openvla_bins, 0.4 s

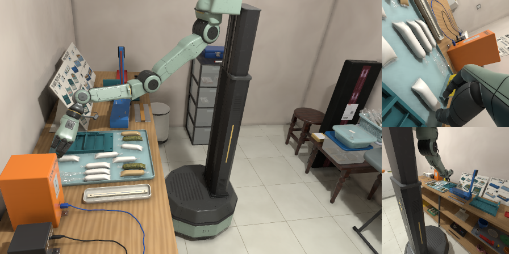R -586 112 1275, -54 77 34, 19 50 -84, 17, tips 19 31 149, 21 81 150, 8 52 89, -14 48 80. Base. Camera 836, 9 -86 -50

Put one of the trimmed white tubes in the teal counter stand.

127 137 133 128 128 128 37 128 128 128 128 128 128 128 128 128 128 128 128 128 128 128
